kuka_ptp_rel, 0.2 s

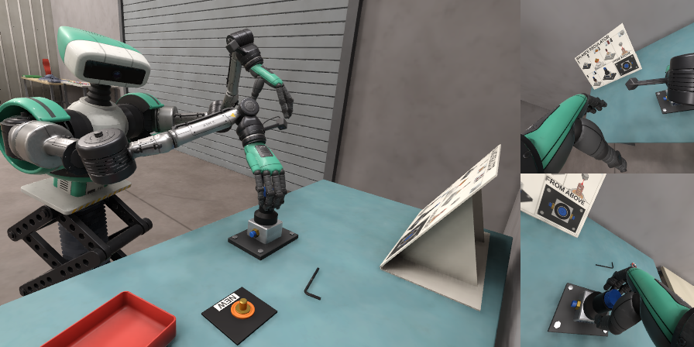R joints 104 15 -72 68 44 -104 82, 677 -94 112, 0 0 -100, 77 -64 0, 48, tips 15 15 124, 21 78 125, 4 78 125, -13 79 122, -28 81 109. L joints 106 19 -39 82 47 -115 37, 598 118 296, 0 0 -100, -100 0 0, 96, tips 15 12 123, 21 -106 124, 4 -106 125, -13 -107 122, -28 -104 102. Torso joints 153. Camera 849 -761 399, -27 91 -31, 95 31 7

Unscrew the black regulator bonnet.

R: GRIP(36.0)
R: SET_thumb({thumb_x 0.3, thumb_y 8.4, thumb_z 0.0})
R: SET_index({index_x 0.0, index_y -8.1, index_z 0.0})
R: SET_middle({middle_x -0.1, middle_y -8.3, middle_z 0.0})
R: SET_ring({ring_x 0.0, ring_y -8.6, ring_z 0.0})
R: SET_little({little_x -0.1, little_y -8.2, little_z 0.0})
